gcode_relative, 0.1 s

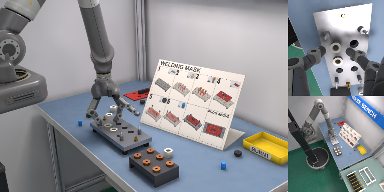R 418 -48 78, 1 0 -100, 95 -30 1, 48, tips 0 -37 176, 30 120 162, 0 34 178, -30 123 159. Base. Camera -346 -1154 685, 62 70 -36, 74 -67 -3

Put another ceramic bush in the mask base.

G91 G1 X1.8 Y2.7 Z10.1 A0.0 B0.0 C0.0 S48.4
